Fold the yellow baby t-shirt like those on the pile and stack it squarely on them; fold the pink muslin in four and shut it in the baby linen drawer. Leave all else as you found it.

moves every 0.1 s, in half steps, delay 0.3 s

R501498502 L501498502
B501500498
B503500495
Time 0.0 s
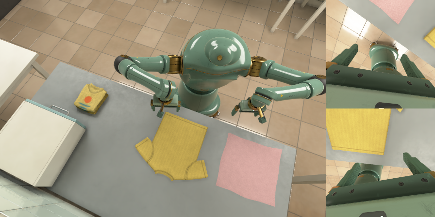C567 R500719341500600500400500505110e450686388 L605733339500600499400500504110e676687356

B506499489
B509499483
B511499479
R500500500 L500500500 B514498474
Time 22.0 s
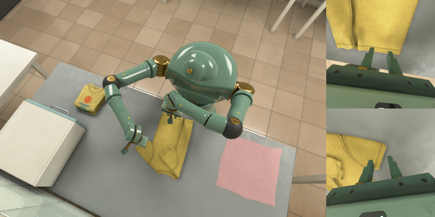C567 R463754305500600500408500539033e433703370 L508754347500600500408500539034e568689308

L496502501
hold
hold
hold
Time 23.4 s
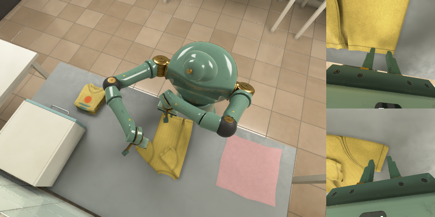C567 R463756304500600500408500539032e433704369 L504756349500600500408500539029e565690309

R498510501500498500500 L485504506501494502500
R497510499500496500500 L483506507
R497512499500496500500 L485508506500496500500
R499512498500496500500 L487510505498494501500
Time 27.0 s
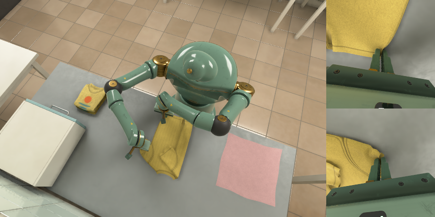C567 R465762302500600500406500533005e434707367 L499762350500600500405500532005e560694311

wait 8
L499500498
hold
hold
hold
R503498501501500502500 L503500501501500502500
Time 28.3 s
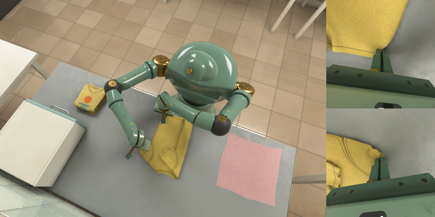C567 R465762302500600500406500533003e434707367 L499762350500600500405500532003e560693311

R504494500501500504500 L503498501501500504500
R507488497500500504500 L504496499501500504500
R508482499500500504500 L504494500501500504500
R510478498498500507500 L504492500502500506500
R514478497498500507500 L504492500503500507500
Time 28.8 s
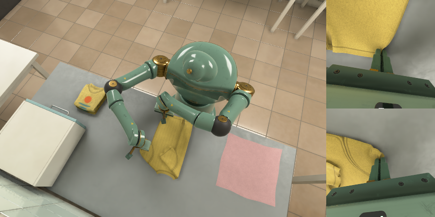C567 R465762302499600500406499533003e434707366 L499762350499600500405499532003e560694311

R516476496498498507500 L506492500503500507500
R517476495500498506500 L508490499503500507500
R521474494501500508500 L508490499503500507500e522508480
R525474492499500509500 L510490498505500507500
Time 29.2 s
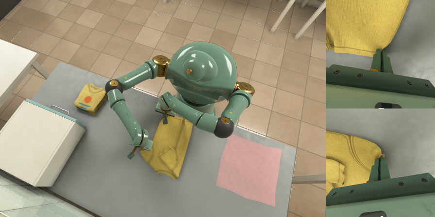C567 R467758301495600499406495533003e437703365 L500761350495600502405494532003e563693309

R527474493499500509500 L509490496504500509500
R529474493499500509500 L512490497504500509500
R533476491500500511500 L514492497504500509500
R535476490498500512500 L514492497504498509500
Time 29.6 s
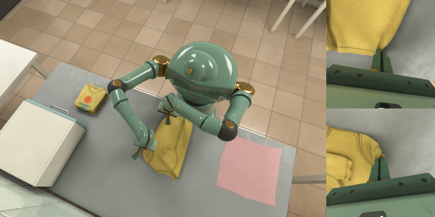C567 R472753299489599499406490533003e441699362 L502759349489599504406488531003e567695305

R537480490497500510500 L514492497504500511500
R539482489499500509500 L514492499504500511500
R540486486500500511500 L516494496504500509500
R542490487500500511500 L516494496504500509500
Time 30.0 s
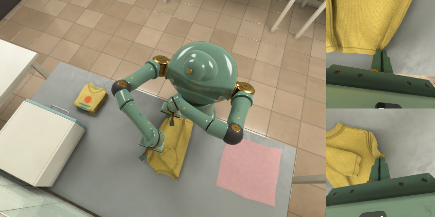C567 R478748297482598498407483533003e449694358 L504757348482598507407481530003e573695302

R542492487498500512500 L516496496504500511500
R542496487498498512500 L516498498504500511500
R542500487497498510500 L516498496504500511500
R541504488499500509500 L516498496504500509500
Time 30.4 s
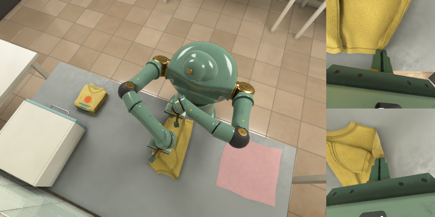C567 R488744294474596498409476533003e461690352 L508756347474596510409472530003e582698297

R539508489499500509500 L516500496504500509500
R537510490500500511500 L514502497506500509500
R533512491498500512500 L512504497504500509500
R531516492497500510500 L512504497504500509500
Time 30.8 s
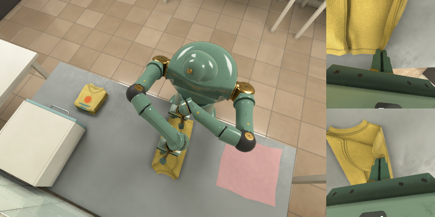C567 R496744292467595497410470533003e468690349 L511756346467593513411465529003e587700295

R527518493498500507500 L511504500504500509500
R525518492499500509500 L510504498504500509500
R521518494499500509500 L507504497504500509500
R520518496498500507500 L508504499503500507500
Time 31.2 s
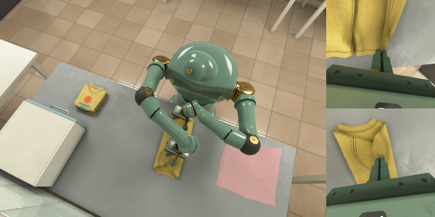C567 R504748289460591496413463534003e480691345 L514756345460590516414457528003e594705292

R516518498498498507500 L506506500503500507500
R512516497498498507500 L504504500503500507500
R510516498500500506500 L504504500502500506500
R510514498500500504500 L504504500502500506500
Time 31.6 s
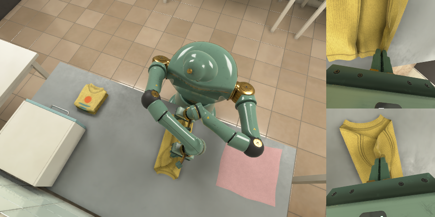C567 R508751288455589496415459534003e485693343 L515757345455587518417452527003e598708290

R508512499500500504500 L503504501
R506508500 L503502501501500504500
R503504501499500503500
hold
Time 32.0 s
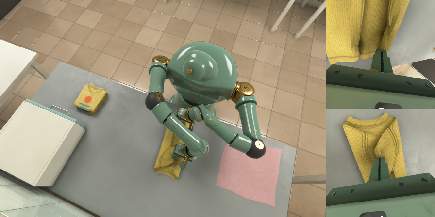C567 R510755287451587496417455534003e489695341 L516759345451585520419447526003e601712289

hold
hold
R504500499 L504500500
R507500497 L508500499
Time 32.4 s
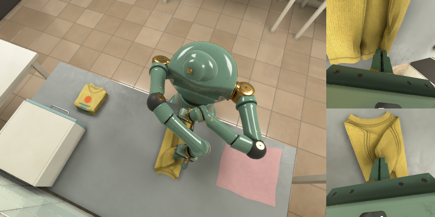C567 R511757287450586495418454534003e490696341 L516759345450584521420446525003e602713289

R510500498 L510500498
R511500500 L510500498
R508500499499500498500 L508500499
R508498499499500496514 L508500499499500496515
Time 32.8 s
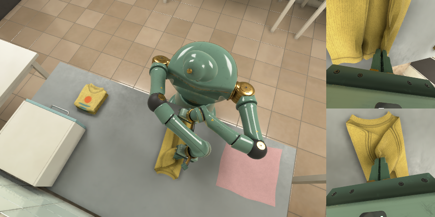C567 R512757286450586495418454534003e491696341 L517759344450584521420446525003e603713289

R506498500499500492509 L506498500496500491508
R506498500497500488507 L506496500495500487500
R506498498497498486500 L506496498494500485504
R506496500497498486514 L507496497494500485519
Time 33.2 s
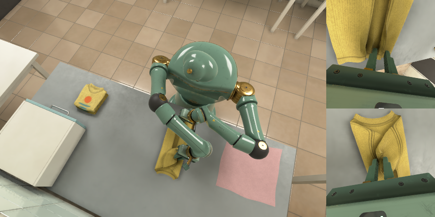C567 R514757286451587495417456534017e492697341 L519759344451585520419447526018e605713289

R506496500497500486500e471512498 L506494500494500485500
R506496500497500486509 L506492500493500483509
R504496500496498484500 L504492500493500483500
R504494500497498486500 L504492500494500485500
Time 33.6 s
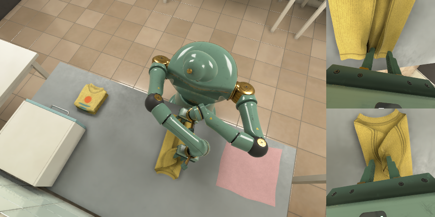C567 R515756285460591492413465534031e488697341 L520759343461590516414457528030e601707290

hold
R502498499499500496500
R502500499499500498500
hold
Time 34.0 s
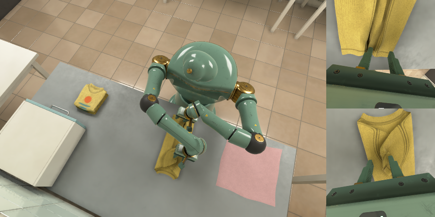C567 R516756285469595490410474534040e482699341 L521757343471595512410469529039e597700293

hold
R501498502
R499498503499500498505 L502494499497500499500
R496498501500500496500 L506484498496500495500
R494498500501500491500 L509472496497500493500
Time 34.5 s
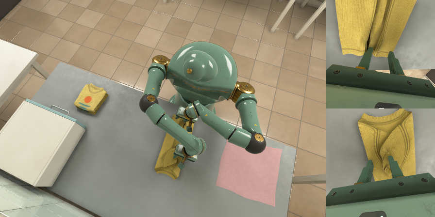C567 R516756285470595490409475534040e481699341 L521757343471595512410469529039e596700293

R493498498500500489500 L513466495496500491500
R493498498499500487500 L519466493496500489500
R491496499499502486500 L524472490496502489500
R493498498498502484505 L533478485496502491500
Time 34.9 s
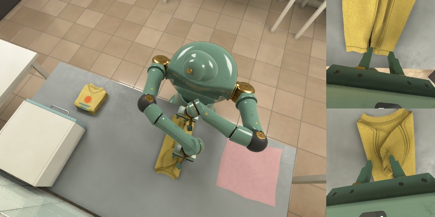C567 R515756285475596490408479534045e479700341 L523753342475596510408473530039e597696294

R496498500499500481500 L543482479497500493500
R498500501498500484500 L555484472497502493500e554504496
R500504500497500488500 L564486466497502493500e567510495
R502508499497500493500 L573490460498502494500e581508502
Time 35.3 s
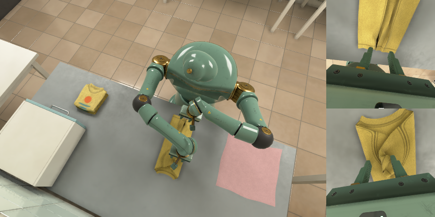C567 R513756284485598489407490535050e473702342 L529748339482598507407480531039e600690296

R503506501498500494500 L580490457497502493500e591508507
R504504500 L583490454497502493500
R512502497497502499500 L582492452497502493500
R521500494 L581492450497502493500
